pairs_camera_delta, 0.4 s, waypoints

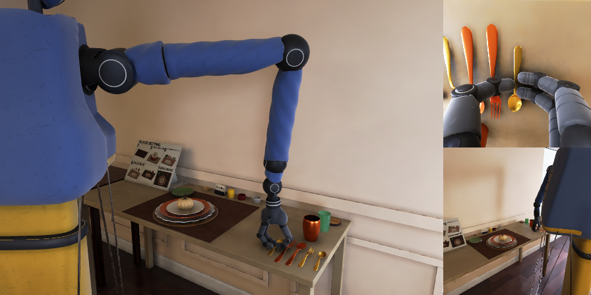R 222 412 1288, 7 98 16, -82 -4 57, 2, tips 0 -15 158, 15 10 160, -15 10 159. Base. Camera 676, 0 -98 -21

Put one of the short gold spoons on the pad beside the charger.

position x=-1 y=-11 z=-1 grip=-2 thumb thumb_x=+0 thumb_y=+3 thumb_z=-1 index index_x=+0 index_y=-3 index_z=-1 middle middle_x=+0 middle_y=-2 middle_z=+0 | base forward=+0 left=+0 turn_left=+0.0
